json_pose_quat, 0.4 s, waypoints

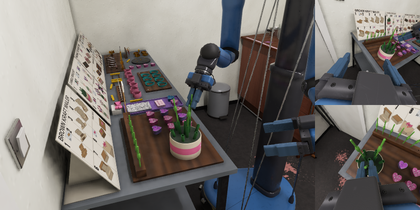R 466 -8 211, 61 26 -75, 42 -91 3, 11. L 461 333 256, 60 -72 -35, -77 -64 0, 94. Base. Camera 957 647 660, -41 -78 -48, -87 49 -6
{"right": {"position": [0.466, -0.008, 0.211], "rotation": [0.065, -0.911, -0.206, -0.351], "gripper": 0.011}, "left": {"position": [0.461, 0.333, 0.256], "rotation": [0.244, 0.743, -0.346, 0.518], "gripper": 0.094}, "base": [0.000, 0.000, 0.000]}

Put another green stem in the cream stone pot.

{"right": {"position": [0.467, -0.008, 0.204], "gripper": 0.008}}
